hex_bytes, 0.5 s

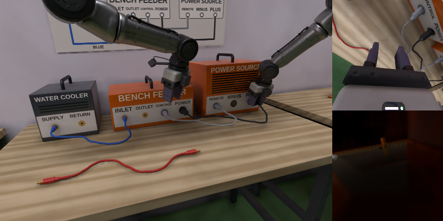R 439 285 876, -7 96 27, 97 0 26, 38. L 14 174 641, -23 96 18, 61 0 80, 42. Base. Camera 351, -1 34 94, 100 4 0

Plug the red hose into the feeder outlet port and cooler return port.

79A7E76D67F180083798E8008008008008008008D5800800800
